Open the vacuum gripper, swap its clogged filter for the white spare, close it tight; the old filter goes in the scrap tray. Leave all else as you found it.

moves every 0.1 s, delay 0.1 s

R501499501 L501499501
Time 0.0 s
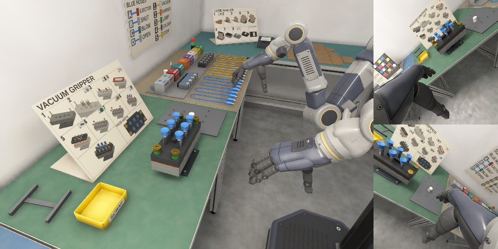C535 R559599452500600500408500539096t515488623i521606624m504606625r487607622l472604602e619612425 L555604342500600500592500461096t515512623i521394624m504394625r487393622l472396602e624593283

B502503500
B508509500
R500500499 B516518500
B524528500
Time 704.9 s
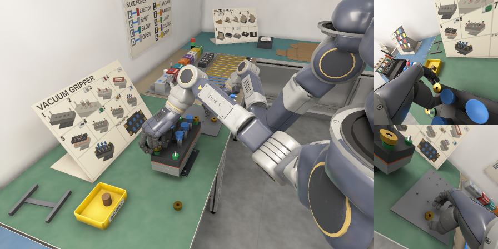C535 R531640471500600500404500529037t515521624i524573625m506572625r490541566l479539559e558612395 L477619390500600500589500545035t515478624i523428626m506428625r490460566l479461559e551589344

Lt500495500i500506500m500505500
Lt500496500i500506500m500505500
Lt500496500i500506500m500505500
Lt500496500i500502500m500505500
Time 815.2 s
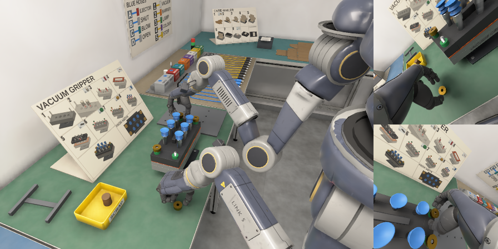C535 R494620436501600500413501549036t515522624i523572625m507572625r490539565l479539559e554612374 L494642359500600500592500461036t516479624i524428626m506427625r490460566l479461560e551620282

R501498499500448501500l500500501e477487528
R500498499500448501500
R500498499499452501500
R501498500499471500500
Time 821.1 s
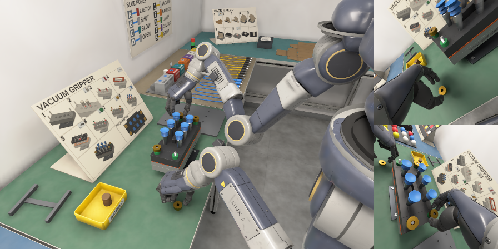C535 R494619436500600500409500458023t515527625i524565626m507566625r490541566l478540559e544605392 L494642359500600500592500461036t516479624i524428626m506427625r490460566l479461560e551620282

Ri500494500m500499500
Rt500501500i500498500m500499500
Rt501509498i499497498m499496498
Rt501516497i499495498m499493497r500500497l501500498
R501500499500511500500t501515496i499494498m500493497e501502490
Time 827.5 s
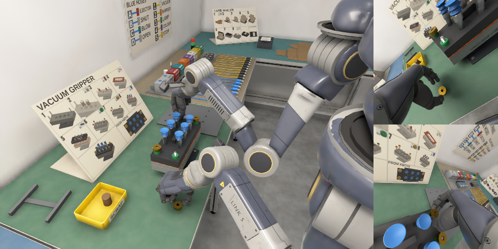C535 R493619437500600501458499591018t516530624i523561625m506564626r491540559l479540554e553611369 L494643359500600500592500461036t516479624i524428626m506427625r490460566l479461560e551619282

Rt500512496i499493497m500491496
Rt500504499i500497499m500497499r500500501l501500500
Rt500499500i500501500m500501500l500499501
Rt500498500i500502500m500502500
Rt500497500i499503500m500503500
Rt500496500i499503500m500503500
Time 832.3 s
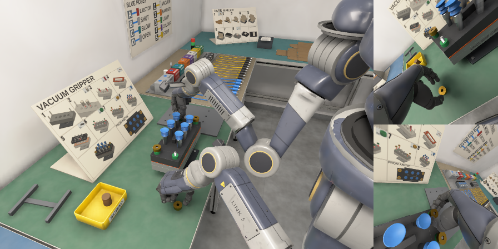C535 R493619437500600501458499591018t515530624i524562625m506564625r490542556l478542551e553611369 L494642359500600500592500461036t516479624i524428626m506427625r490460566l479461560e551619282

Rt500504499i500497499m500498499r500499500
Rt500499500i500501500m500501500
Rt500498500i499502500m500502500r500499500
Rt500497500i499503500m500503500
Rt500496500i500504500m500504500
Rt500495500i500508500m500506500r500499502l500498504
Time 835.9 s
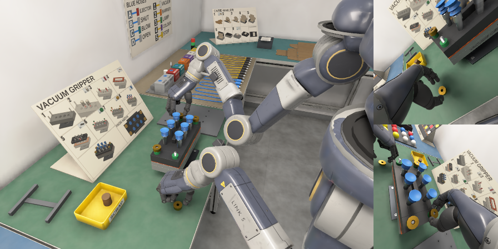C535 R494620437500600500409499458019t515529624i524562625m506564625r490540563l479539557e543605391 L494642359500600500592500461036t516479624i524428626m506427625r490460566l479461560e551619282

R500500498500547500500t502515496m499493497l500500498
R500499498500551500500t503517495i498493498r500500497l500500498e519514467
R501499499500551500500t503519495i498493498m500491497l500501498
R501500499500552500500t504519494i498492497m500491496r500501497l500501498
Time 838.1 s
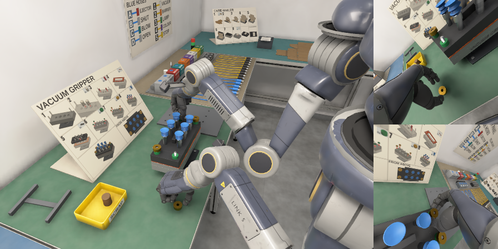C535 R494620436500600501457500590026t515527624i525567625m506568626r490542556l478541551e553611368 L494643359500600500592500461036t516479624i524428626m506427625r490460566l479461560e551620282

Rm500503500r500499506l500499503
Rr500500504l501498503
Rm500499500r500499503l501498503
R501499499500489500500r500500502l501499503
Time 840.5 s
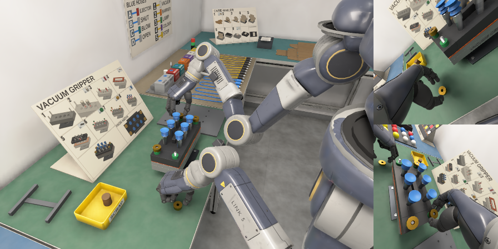C535 R494619436500600500408500460022t515526625i524563626m506563626r490540566l479539560e543605392 L494643359500600500592500461036t516479624i524428626m506427625r490460566l479461560e551619282

R501500498501546500500t501513497i499497499m500494498r500501498l500500498
R501499499501551500500t502519495i498495498m500491497r500500497l501500497
R501499500500551500500t502518495i499494498m500490496r500500497
R501499500500551500500t502518494i499492497m499488495r500500497l501501497
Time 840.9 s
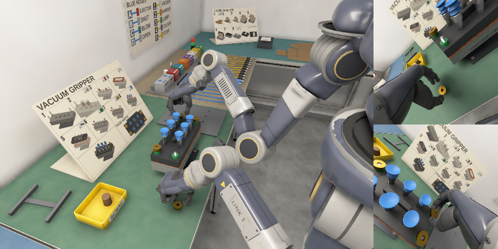C535 R494620436500600500404500528018t515530624i523561625m507564626r490540563l479539558e551610379 L494642359500600500592500461036t516479624i524428626m506427625r490460566l479461560e551620282

R501499500500551500500t502519494m499487495r500500497e505501477
R501499500500551500500r500500497l500500498
R501499499500540500500r500500497l500500498
R502499499501519499500
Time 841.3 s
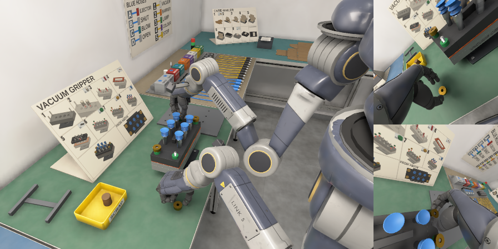C535 R493620436500600500449500586017t515530624i524561625m506564626r490540560l479540555e554611369 L494643359500600500592500461036t516479624i524428626m506427625r490460566l479461560e551620282

Rt502518494r500501498l500501498
hold
hold
Rt501509498i499496499m500493498
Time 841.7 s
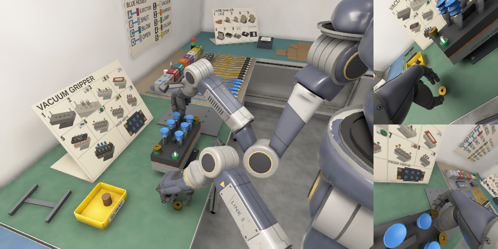C535 R493620437500600501458499591017t516530624i524561625m506564626r490541558l479541552e553611368 L494643359500600500592500461036t516479624i524428626m506427625r490460566l479461560e551620282

Rt499500500i500499500m500499500r500499501l500500501
R502499499t500498500i500501500m500501500
R502499499499500500500t500497500i500502500m500502500
Rt500497499i500503499m500503499
Rt500494500i500508500m500507499r500500502l500499501
Ri499509500l500500502
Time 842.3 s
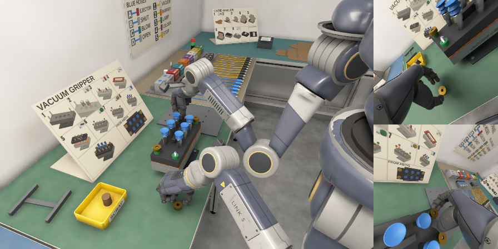C535 R494619436500600500458500591024t515527624i525565625m507567626r490540559l478541553e553611368 L494642359500600500592500461036t516479624i524428626m506427625r490460566l479461560e551620282

Ri499506500r500500502l500500503
Ri499501500m499500500r500500502l500500503
Rr500500502
R500500499500488500500m500499500r500500502l500500502
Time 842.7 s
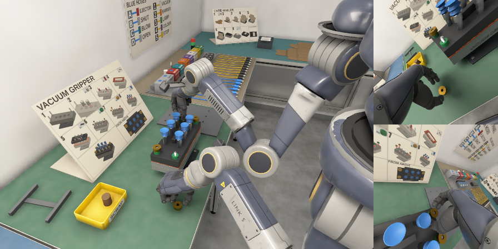C535 R494620436500600500458500591036t515522624i524573625m507573626r490540561l478540556e552611368 L494643359500600500592500461036t516479624i524428626m506427625r490460566l479461560e551620282

R501500499500467500500r500500502
R502500500500454500500r500500502
R502499501500450500500r500500503l501499502
R501499500500448501500
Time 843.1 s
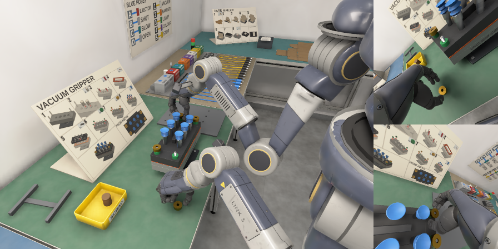C535 R494620436501600500424501566035t515522624i523572625m506572626r490540564l478540558e554612372 L494642359500600500592500461036t516479624i524428626m506427625r490460566l479461560e551620282

R500499500499448501500e479489527
R500499500499449500500
R501498499500449501500
R502498500500460501500
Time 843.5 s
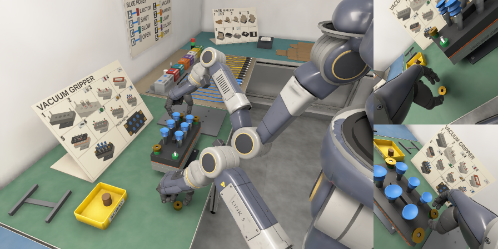C535 R494620436501600500400501493035t515522624i523572625m507572626r490540566l479539560e547608384 L494642359500600500592500461036t516479624i524428626m506427625r490460566l479461560e551620282

R502498500500481501500
R501499499
hold
hold
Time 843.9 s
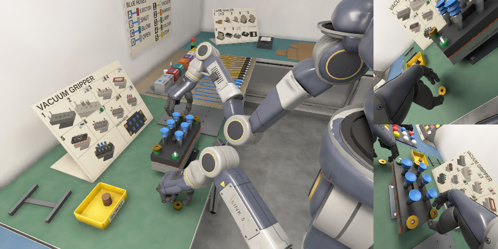C535 R494619437499600501410500457035t515522624i523572625m507572626r490540566l479539560e543605392 L494643359500600500592500461036t516479624i524428626m506427625r490460566l479461560e551620282

Rt500504500i500495500m500494500
hold
Rt500504500i500495500m500494500
Rt500504500i500495500m500494500
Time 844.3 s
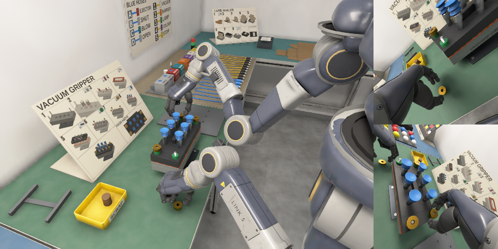C535 R494620437499600501409500458028t515525624i523568625m507567626r490540566l479539560e544605392 L494643359500600500592500461036t516479624i524428626m506427625r490460566l479461560e551620282

Ri500495500m500494500
Rt499504500i500495500m500497500
R500500499500512499500t499499500i500495500m500500499
R501500499500533499500t500504499i500499499m500496498e509509476
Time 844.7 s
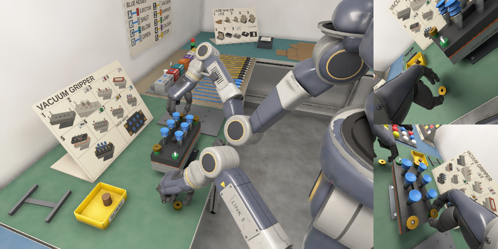C535 R494620437499600501409500458021t515527625i523563626m507563626r490540566l479539560e543605391 L494643359500600500592500461036t516479624i524428626m506427625r490460566l479461560e551620282

R501500499500546500500t501512497i499496498m499492497r500501498l500500498
R501500499500550500500t502518495i499494498m499489496r500500497
R501499500500551500500t503520494i499492498m499488496r500500497l501500497
R501499500501551500500m500488495r500500497e515507473
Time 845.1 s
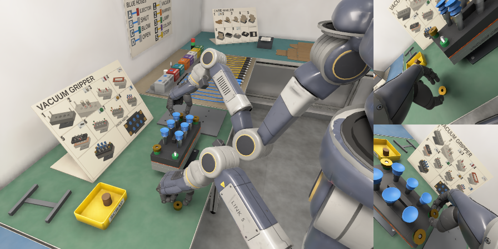C535 R494620436501600500402501518019t515529624i523561625m506563626r490540564l479540559e550610380 L494642359500600500592500461036t516479624i524428626m506427625r490460566l479461560e551619282

R501500499501551500500r500500497l501500498
R501500499500551500500t501518494i498492497r500500497l500500498
R501499499500540500500r500500497l500500498
R501499499501519499500
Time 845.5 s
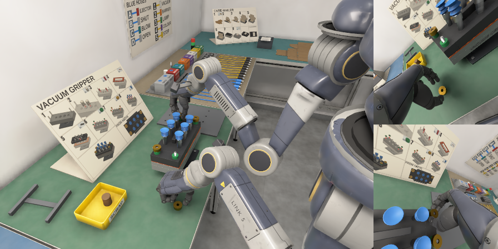C535 R494620437500600500443500582018t516529624i524561625m507563626r491540561l479540556e554611369 L494643359500600500592500461036t516479624i524428626m506427625r490460566l479461560e551620282

Rr500501497l500501498
Rt500512497i499495499m499491497l500501498
Rt501513496i499494498m499490496r499501498l500501498
Rt500507498i500497499m499495498r499500500l500500499
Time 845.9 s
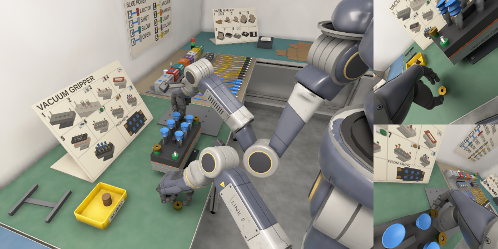C535 R493620437500600501458500591018t516529624i523561625m507563626r491541558l479540553e553611368 L494643359500600500592500461036t516479624i524428626m506427625r490460566l479461560e551620282

Rt500501500i500499500m501500500r500499501l500499501
Rt500499500i500501500m501501500
Rt500498500i499503500m500502500
Rt500496500i499504500m500503500
Rt500493500i500508500m500508499r500500502l501500502
Rt499495500m500507499l500500502
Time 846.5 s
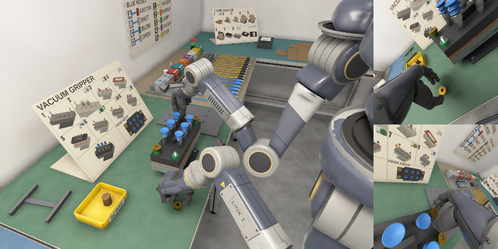C535 R494620437501600501458500591024t516526624i523565625m507566626r490540558l478540553e553611368 L494642359500600500592500461036t516479624i524428626m506427625r490460566l479461560e551620282

Rm499504499r500501504
Rr500500504l500500502
Rr500500504
R501500499500489500500l500500502
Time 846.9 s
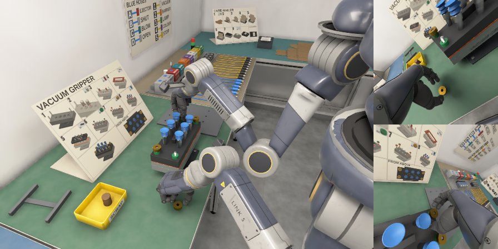C535 R494620437501600500458500591036t515521624i524572625m506572625r491540562l478540556e553611368 L494643359500600500592500461036t516479624i524428626m506427625r490460566l479461560e551620282

R501500499499468500500r500500502l500500502
R502499499499453500500
R501499500500449501500l501499502
R501499500500449501500e486494522
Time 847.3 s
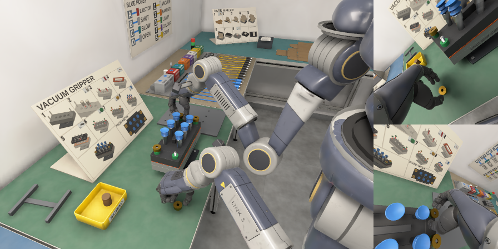C535 R494620436501600500424501565036t515521624i524572625m506572625r491540565l478540558e554612372 L494642359500600500592500461036t516479624i524428626m506427625r490460566l479461560e551620282

R501499499500449501500l500500501
R500498499500449501500
R501498500500448501500
R501498501499460501500
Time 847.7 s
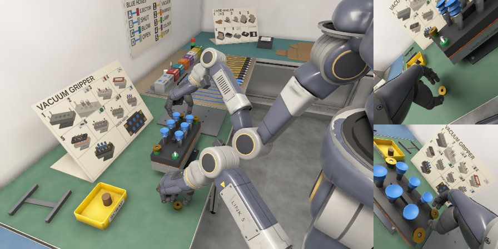C535 R494620436501600501400501493036t515521624i524572625m506572625r491540566l479539560e547608384 L494643359500600500592500461036t516479624i524428626m506427625r490460566l479461560e551620282

R501499500499482500500
R501499499500496500500
hold
hold
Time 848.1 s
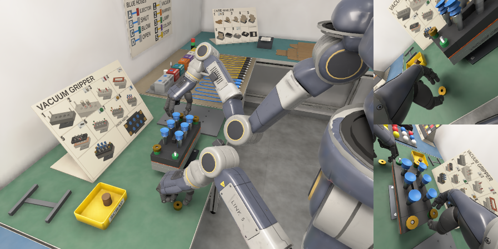C535 R494620437500600500409500458036t515521624i524572625m506572625r491540566l479539560e543605392 L494643359500600500592500461036t516479624i524428626m506427625r490460566l479461560e551620282

R501500499t500505500i500495500m500496500
hold
Ri500495500m500496500
Rt500504500i500494500m500496500
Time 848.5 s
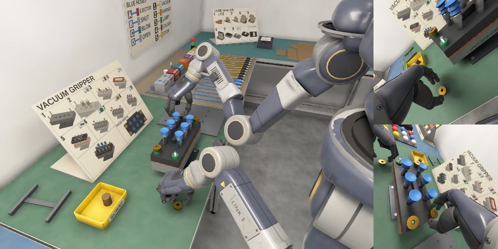C535 R494620437500600500409500458029t515525624i524568626m506569625r491540566l479539560e544605391 L494642359500600500592500461036t516479624i524428626m506427625r490460566l479461560e551620282

Ri500495500m500496500
Rt500504500i500494500m500496500
Rt500499500i500499500m500496500
Rm500498500
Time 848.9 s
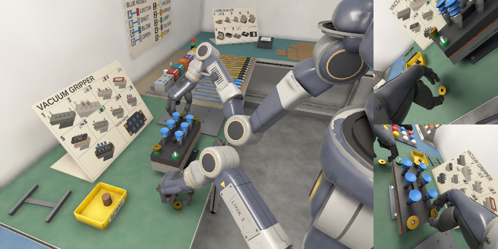C535 R494620437500600500409500458021t515528624i524562626m506565625r491540566l479539560e544605391 L494642359500600500592500461036t516479624i524428626m506427625r490460566l479461560e551620282

R501500499500511500500t500508498i499495498m500498499l500500499e501502490
R501500499500532500500t501516496i499491497m500495497r500500497l500500497
R501499499500547500500m500494497l501500497
R501499499500551500500m500493497r500500497
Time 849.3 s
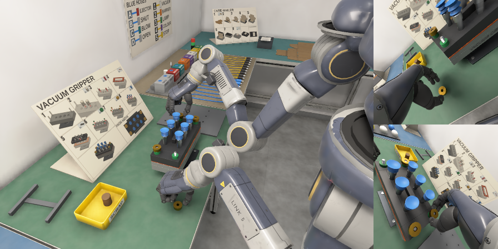C535 R494620436500600500401500489019t514529624i524561625m506564625r491540564l479539558e545607386 L494643359500600500592500461036t516479624i524428626m506427625r490460566l479461560e551619282

R500500499500551500500t503516495i498491497m499492497r500500497l501501498
R501500500500551500500t504517495i498490497m499490497l500500498e513506473
R501499499501551500500t504518494r499500497l500500498
R501500499501551499500r499500497l500500498
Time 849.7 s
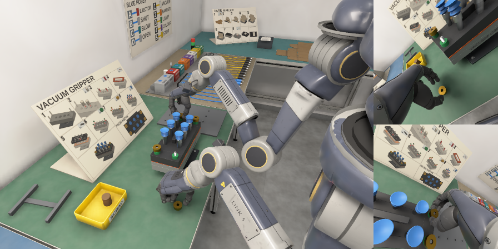C535 R494620437500600500422500563018t515530624i525561625m506564625r491540561l479540555e554612373 L494643359500600500592500461036t516479624i524428626m506427625r490460566l479461560e551620282

R501500499500539499500m500490496l500501498
R501499499500519500500
Rt502514496m500492497r500501498l500501498
Rt502511497i498492497m500493497
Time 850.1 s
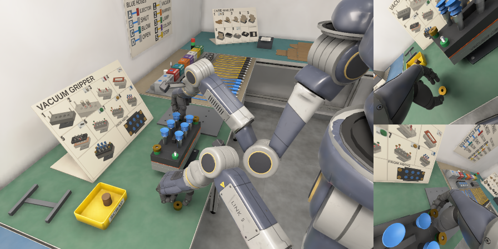C535 R494620437500600500458500591018t515530624i525561625m506564625r490540558l478540553e553611368 L494643359500600500592500461036t516479624i524428626m506427625r490460566l479461560e551620282

Rr500501499
Rt502513496r500502499l500501499
hold
Rt502515496i498490497m500492497
Rt503517495i497489497m500491496r500501500
Rt503518495m500490496
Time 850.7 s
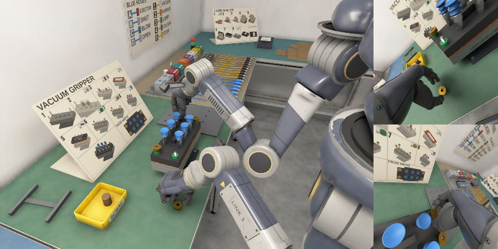C535 R494620437500600500458500591018t515530624i525561625m506564625r490542556l478542551e553611368 L494643359500600500592500461036t516479624i524428626m506427625r490460566l479461560e551620282

hold
Ri498488496
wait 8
Rt501509497i499494498m500495498
Rt500499500i500499500m500499500
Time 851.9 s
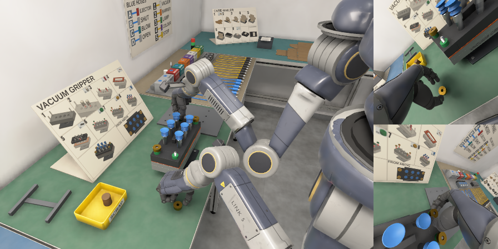C535 R494620437500600500458500591019t516529624i524562626m507564625r490543556l478542551e553611368 L494643359500600500592500461036t516479624i524428626m506427625r490460566l479461560e551620282

Rt500499500i500502500m500501500
Rt500498500i500503500m500503500
Rt500497500i500504500m500504500
Rt500493500i500510500m500507500r500499502l500499501
Rt500495500i499508499r500499504l501497503
Ri499504499m500503500l500499504
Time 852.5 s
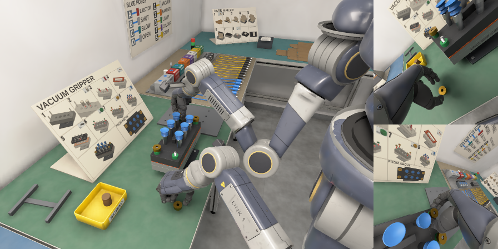C535 R494620437500600500458500591032t516524624i525570626m507571625r490542557l478541551e553611368 L494642359500600500592500461036t516479624i524428626m506427625r490460566l479461560e551620282

Rr500499506l500499503
Rl500501504
R501500499500488500500r500499505l501499504
R501500499500467500500t499499500r500500502l501499504
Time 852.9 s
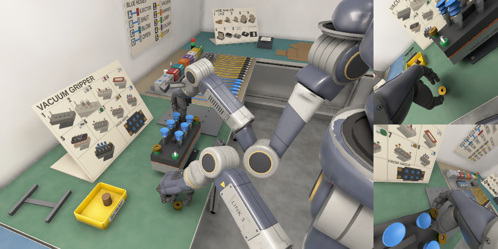C535 R494620436500600500455500589036t516522624i524572625m507573625r490541564l478540557e553611368 L494643359500600500592500461036t516479624i524428626m506427625r490460566l479461560e551620282

R501499500500454500500r500500502
R501499501500450500500
R501499500500449501500
R500499499500448501500e479489526
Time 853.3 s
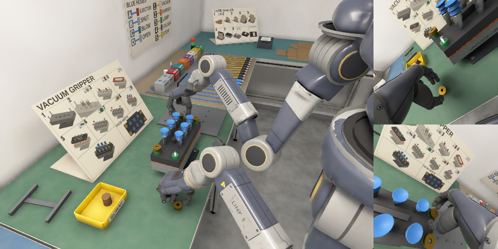C535 R494620437501600500409501541036t515521624i524572625m507573625r490541566l479539560e553612374 L494642359500600500592500461036t516479624i524428626m506427625r490460566l479461560e551620282

R500499499500448501500
R500498499499449501500
R501498500499461500500
R502498500500481500500
